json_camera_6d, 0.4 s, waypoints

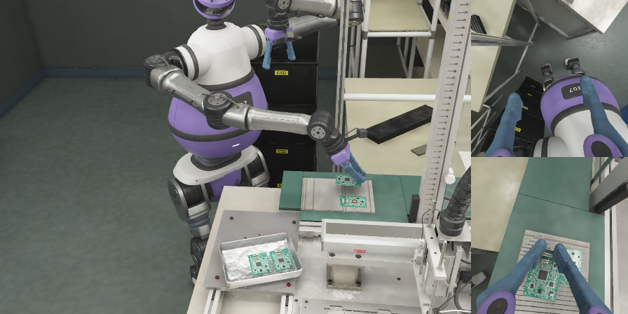R 378 58 1540, 63 71 32, -19 54 -82, 14. L 151 -333 1757, 6 84 54, -81 36 -47, 100. Camera 967, -6 -84 -54
{"right": {"position": [0.378, 0.058, 1.540], "rotation": [0.756, -0.450, -0.475, -0.190, 0.543, -0.818], "gripper": 0.014}, "left": {"position": [0.151, -0.333, 1.757], "rotation": [0.590, 0.409, -0.696, -0.805, 0.362, -0.470], "gripper": 0.100}}

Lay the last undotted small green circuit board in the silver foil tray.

{"right": {"position": [0.272, 0.103, 1.459], "rotation": [0.643, -0.290, -0.709, -0.539, 0.486, -0.688], "gripper": 0.009}, "left": {"position": [0.151, -0.332, 1.757], "rotation": [0.590, 0.409, -0.696, -0.805, 0.362, -0.469], "gripper": 0.100}}
